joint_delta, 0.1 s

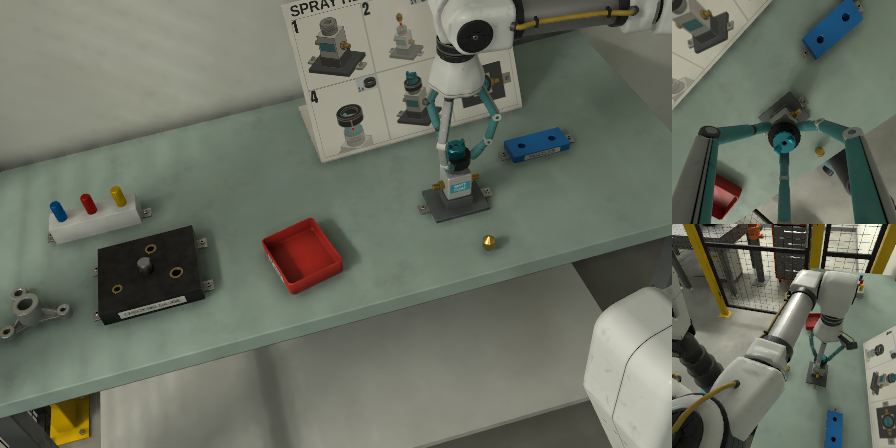R joints 94 36 -89 105 92 -92 -118, 587 -107 961, 0 0 -100, -99 -12 0, 41, tips 0 -26 198, 24 14 199, -23 14 199. Torso joints 342. Base. Camera -157 396 1769, 64 -23 -73, -45 -88 -12

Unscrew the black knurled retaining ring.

R500500501500500501501489t500499500i501500500m499500500 B500500500
